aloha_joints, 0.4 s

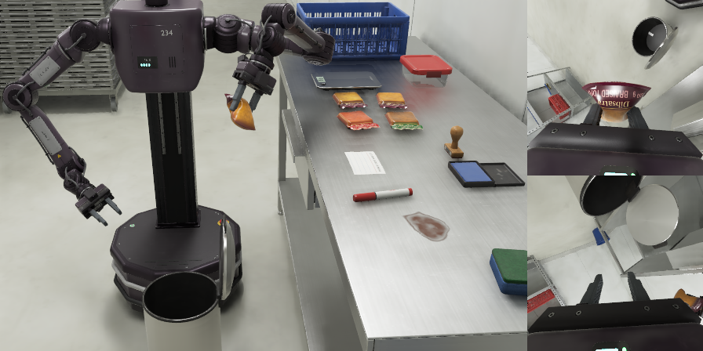R joints 13 55 -91 88 48 21 72, 378 -158 581, 74 65 -18, -56 74 38, 45. L joints 58 75 -30 119 -82 9 161, 487 254 968, 44 -42 -79, -32 75 -58, 40. Torso joints 580. Camera 1960 221 1525, -89 6 -46, 6 100 0
[1.020, 1.310, -0.518, 2.070, -1.426, 0.154, 2.807, 0.36, 0.222, 0.956, -1.593, 1.529, 0.842, 0.369, 1.262, 0.41, 0.580]

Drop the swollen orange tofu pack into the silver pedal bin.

[1.309, 1.100, -0.986, 2.050, -1.426, -0.050, 2.795, 0.33, 0.222, 0.955, -1.593, 1.525, 0.843, 0.371, 1.263, 0.41, 0.581]
